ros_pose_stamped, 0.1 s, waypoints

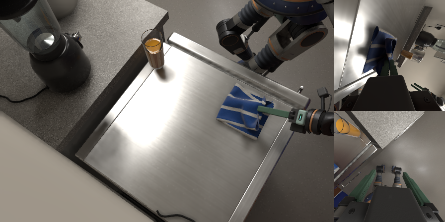R 410 16 256, 0 0 -100, 0 -100 0, 80. L 266 513 62, 66 -59 -46, 61 6 79, 3. Camera 550 845 941, 0 -41 -91, -98 19 -9
right_pose: {position: {x: 0.4104, y: 0.0159, z: 0.2563}, orientation: {x: 1.000, y: 0.000, z: 0.000, w: 0.000}}
right_gripper: {position: 0.0800}
left_pose: {position: {x: 0.2662, y: 0.5132, z: 0.0621}, orientation: {x: 0.677, y: 0.522, z: 0.094, w: 0.510}}
left_gripper: {position: 0.0029}

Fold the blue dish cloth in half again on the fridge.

right_pose: {position: {x: 0.4104, y: 0.0158, z: 0.2563}, orientation: {x: 1.000, y: 0.000, z: 0.000, w: 0.000}}
left_pose: {position: {x: 0.2662, y: 0.5060, z: 0.0691}, orientation: {x: 0.633, y: 0.575, z: 0.056, w: 0.515}}
left_gripper: {position: 0.0005}
